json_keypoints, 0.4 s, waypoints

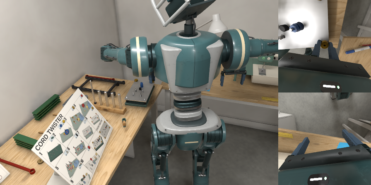R 274 -332 111, 0 0 -100, 0 100 0, 110. L 455 139 66, 0 0 -100, 81 -58 0, 25. Base. Camera -903 210 869, 84 2 -55, -3 -100 -7
{"right": {"points": [273.6, -332.2, 231.3, 273.7, -397.1, 111.2, 273.8, -267.1, 111.3]}, "left": {"points": [454.9, 138.8, 185.7, 473.6, 125.8, 65.8, 437.2, 151.8, 65.6]}, "base": [0.0, 0.0, 0.000]}

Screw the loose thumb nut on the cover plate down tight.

{"right": {"points": [273.4, -332.0, 231.0, 273.5, -397.0, 110.9, 273.6, -267.0, 111.0]}, "left": {"points": [455.0, 139.2, 185.7, 458.4, 119.1, 65.7, 453.7, 159.7, 65.7]}, "base": [0.1, 0.1, 0.000]}
